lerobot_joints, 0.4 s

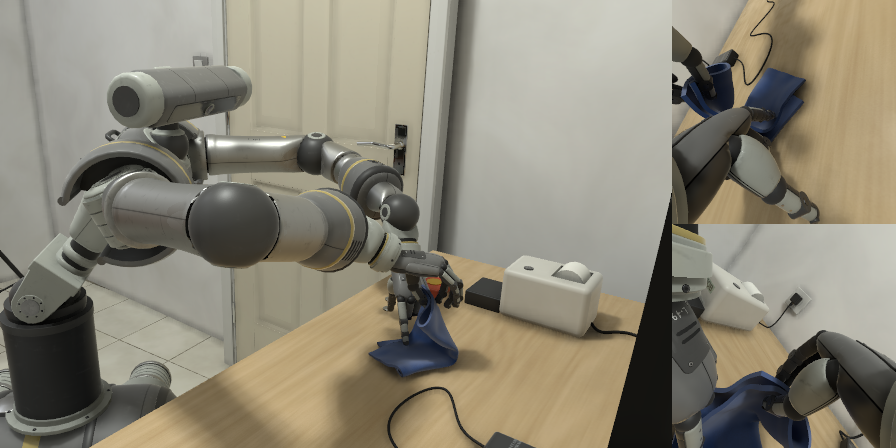R joints -24 117 54 128 26 -66 97, 728 -251 99, 40 -7 -91, 90 -16 41, 11, tips 14 18 105, 17 37 99, 3 48 105, -11 60 102, -23 64 92. L joints 133 5 -103 77 106 -50 -21, 687 -156 13, -1 13 -99, -4 99 13, 69, tips 13 10 103, 20 -110 93, 5 -34 54, -8 -32 49, -18 -32 46. Torso joints 86. Camera 419 -1068 500, 15 94 -30, 99 -15 3
{"right_j1.pos": -24.4, "right_j2.pos": 117.4, "right_j3.pos": 53.7, "right_j4.pos": 128.2, "right_j5.pos": 25.7, "right_j6.pos": -66.0, "right_j7.pos": 97.2, "right_grip.pos": 14, "right_thumb_x.pos": 14.2, "right_thumb_y.pos": 18.4, "right_thumb_z.pos": 105.1, "right_index_x.pos": 17.1, "right_index_y.pos": 36.7, "right_index_z.pos": 99.0, "right_middle_x.pos": 3.2, "right_middle_y.pos": 48.1, "right_middle_z.pos": 105.4, "right_ring_x.pos": -10.7, "right_ring_y.pos": 60.5, "right_ring_z.pos": 102.2, "right_little_x.pos": -23.2, "right_little_y.pos": 63.8, "right_little_z.pos": 91.5, "left_j1.pos": 132.7, "left_j2.pos": 4.6, "left_j3.pos": -103.0, "left_j4.pos": 76.7, "left_j5.pos": 106.2, "left_j6.pos": -50.4, "left_j7.pos": -21.1, "left_grip.pos": 86, "left_thumb_x.pos": 13.0, "left_thumb_y.pos": 10.2, "left_thumb_z.pos": 103.1, "left_index_x.pos": 20.1, "left_index_y.pos": -109.6, "left_index_z.pos": 92.7, "left_middle_x.pos": 4.6, "left_middle_y.pos": -33.7, "left_middle_z.pos": 53.5, "left_ring_x.pos": -8.1, "left_ring_y.pos": -31.5, "left_ring_z.pos": 49.2, "left_little_x.pos": -17.9, "left_little_y.pos": -32.0, "left_little_z.pos": 45.5, "t1.pos": 86.2}

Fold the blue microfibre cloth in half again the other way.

{"right_j1.pos": -24.4, "right_j2.pos": 117.4, "right_j3.pos": 53.7, "right_j4.pos": 128.1, "right_j5.pos": 25.7, "right_j6.pos": -66.0, "right_j7.pos": 97.3, "right_grip.pos": 13, "right_thumb_x.pos": 14.2, "right_thumb_y.pos": 18.9, "right_thumb_z.pos": 105.0, "right_index_x.pos": 16.9, "right_index_y.pos": 36.8, "right_index_z.pos": 99.4, "right_middle_x.pos": 3.8, "right_middle_y.pos": 47.6, "right_middle_z.pos": 105.2, "right_ring_x.pos": -10.2, "right_ring_y.pos": 61.3, "right_ring_z.pos": 102.7, "right_little_x.pos": -23.2, "right_little_y.pos": 63.9, "right_little_z.pos": 91.5, "left_j1.pos": 136.0, "left_j2.pos": 7.2, "left_j3.pos": -104.9, "left_j4.pos": 84.3, "left_j5.pos": 105.4, "left_j6.pos": -48.6, "left_j7.pos": -16.0, "left_grip.pos": 85, "left_thumb_x.pos": 13.9, "left_thumb_y.pos": 11.1, "left_thumb_z.pos": 103.0, "left_index_x.pos": 20.6, "left_index_y.pos": -109.6, "left_index_z.pos": 92.3, "left_middle_x.pos": 4.7, "left_middle_y.pos": -33.4, "left_middle_z.pos": 53.8, "left_ring_x.pos": -8.3, "left_ring_y.pos": -31.2, "left_ring_z.pos": 49.9, "left_little_x.pos": -17.5, "left_little_y.pos": -32.1, "left_little_z.pos": 45.4, "t1.pos": 86.6}
